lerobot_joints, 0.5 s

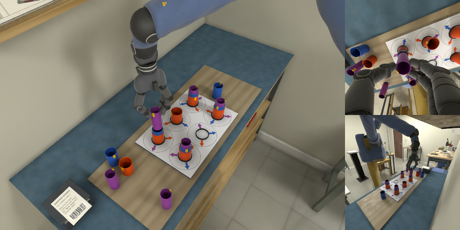R joints -14 123 -9 101 -60 33 -93, 568 -729 199, -5 11 -99, -92 -38 1, 30, tips 0 -27 176, 15 26 178, -15 25 177. Torso joints 705. Camera 583 -109 887, -9 -65 -76, -99 13 0
{"j1.pos": -14.3, "j2.pos": 122.9, "j3.pos": -9.2, "j4.pos": 100.9, "j5.pos": -59.6, "j6.pos": 32.9, "j7.pos": -93.0, "grip.pos": 19, "thumb_x.pos": 0.0, "thumb_y.pos": -26.6, "thumb_z.pos": 176.3, "index_x.pos": 15.2, "index_y.pos": 25.9, "index_z.pos": 178.1, "middle_x.pos": -15.2, "middle_y.pos": 25.0, "middle_z.pos": 177.5, "t1.pos": 705.3}

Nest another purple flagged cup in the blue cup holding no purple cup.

{"j1.pos": -14.7, "j2.pos": 122.3, "j3.pos": -9.3, "j4.pos": 100.9, "j5.pos": -59.0, "j6.pos": 32.0, "j7.pos": -92.9, "grip.pos": 9, "thumb_x.pos": 0.0, "thumb_y.pos": -20.5, "thumb_z.pos": 174.3, "index_x.pos": 15.2, "index_y.pos": 19.7, "index_z.pos": 176.2, "middle_x.pos": -15.2, "middle_y.pos": 21.8, "middle_z.pos": 176.5, "t1.pos": 705.3}
